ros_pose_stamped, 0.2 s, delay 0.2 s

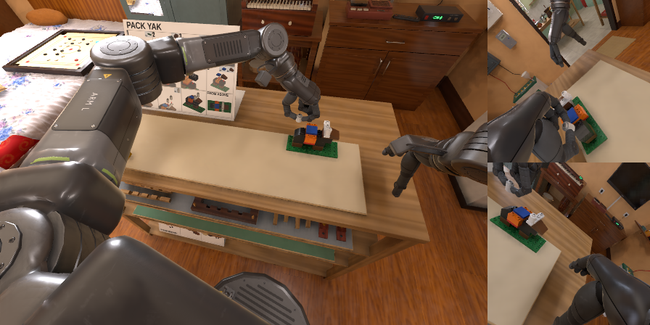R 501 -138 111, 0 0 -100, 97 24 0, 96, tips 15 -12 123, 21 106 124, 4 106 125, -13 107 122, -28 104 102. L 565 117 118, 1 -2 -100, -13 99 -2, 4, tips 18 -33 106, 18 -59 108, 6 -45 63, -10 -43 56, -22 -42 51. Base. Head 28 50. Camera 98 36 532, 51 30 -81, 47 -88 -4
right_pose: {position: {x: 0.5013, y: -0.1385, z: 0.1105}, orientation: {x: 0.616, y: 0.788, z: 0.000, w: 0.001}}
right_gripper: {position: 0.0960}
right_thumb: {thumb_x: 0.0150, thumb_y: -0.0120, thumb_z: 0.1231}
right_index: {index_x: 0.0211, index_y: 0.1057, index_z: 0.1242}
right_middle: {middle_x: 0.0040, middle_y: 0.1062, middle_z: 0.1253}
right_ring: {ring_x: -0.0125, ring_y: 0.1067, ring_z: 0.1216}
right_little: {little_x: -0.0281, little_y: 0.1044, little_z: 0.1022}
left_pose: {position: {x: 0.5652, y: 0.1172, z: 0.1180}, orientation: {x: -0.066, y: 0.998, z: -0.012, w: 0.003}}
left_gripper: {position: 0.0039}
left_thumb: {thumb_x: 0.0177, thumb_y: -0.0330, thumb_z: 0.1063}
left_index: {index_x: 0.0182, index_y: -0.0588, index_z: 0.1082}
left_middle: {middle_x: 0.0065, middle_y: -0.0450, middle_z: 0.0626}
left_ring: {ring_x: -0.0104, ring_y: -0.0432, ring_z: 0.0557}
left_little: {little_x: -0.0219, little_y: -0.0418, little_z: 0.0506}
base: {forward: 0.0000, left: 0.0000, turn_left: 0.000}
head: {pan: 0.487, tilt: 0.871}

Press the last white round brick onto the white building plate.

right_pose: {position: {x: 0.5013, y: -0.1390, z: 0.1107}, orientation: {x: 0.616, y: 0.788, z: 0.000, w: 0.001}}
right_thumb: {thumb_x: 0.0149, thumb_y: -0.0119, thumb_z: 0.1231}
left_pose: {position: {x: 0.6100, y: 0.0435, z: 0.1237}, orientation: {x: -0.119, y: 0.993, z: -0.016, w: 0.008}}
left_gripper: {position: 0.0000}
left_thumb: {thumb_x: 0.0179, thumb_y: -0.0385, thumb_z: 0.1035}
left_index: {index_x: 0.0193, index_y: -0.0512, index_z: 0.1044}
left_middle: {middle_x: 0.0065, middle_y: -0.0442, middle_z: 0.0632}
left_ring: {ring_x: -0.0106, ring_y: -0.0435, ring_z: 0.0555}
left_little: {little_x: -0.0215, little_y: -0.0418, little_z: 0.0505}
base: {forward: 0.0001, left: 0.0000, turn_left: 0.000}
